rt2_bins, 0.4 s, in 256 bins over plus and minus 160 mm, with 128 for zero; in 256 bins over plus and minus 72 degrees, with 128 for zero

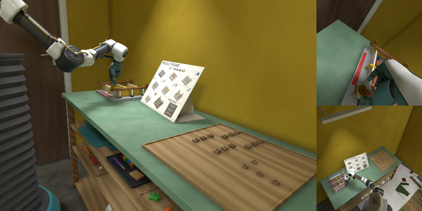R 525 -376 899, 0 0 -100, 72 70 0, 22, tips 15 21 124, 15 73 126, 6 44 74, -10 40 66, -21 39 60. Base. Camera -637 -1013 1126, 93 27 -27, 29 -96 5

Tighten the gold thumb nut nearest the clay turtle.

0 127 128 122 128 128 128 199 128 128 128 128 128 128 128 128 128 128 128 128 128 128 128 128 128 128
